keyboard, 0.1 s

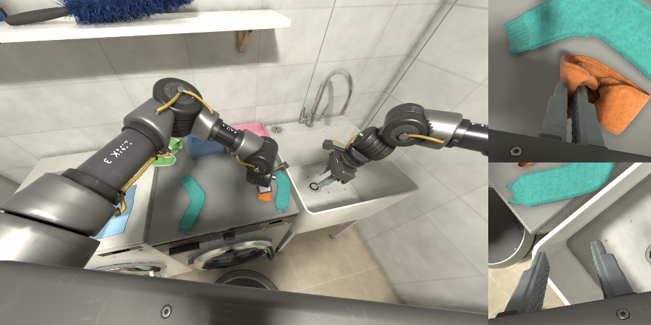R 287 506 346, -33 94 8, 24 0 97, 44. L 85 578 386, 18 87 46, 19 43 -88, 7. Base. Head 5 50. Camera 947, 0 77 64, 100 0 0

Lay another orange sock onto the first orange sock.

L> a1 f1 s5 i2 e2
